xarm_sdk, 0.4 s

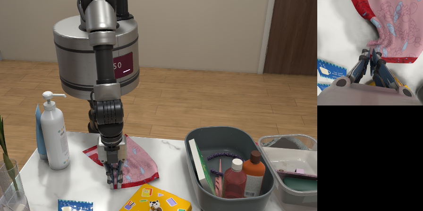R 505 -236 21, 0 0 -100, 51 86 0, 9. Camera 1262 -633 788, -69 52 -50, 60 80 0
arm.set_servo_cartesian([504.7, -235.8, 20.8, 179.9, 0.1, 149.0])
arm.set_gripper_position(63)

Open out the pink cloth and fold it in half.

arm.set_servo_cartesian([500.8, -292.3, 19.9, 179.8, 0.1, 155.2])
arm.set_gripper_position(68)
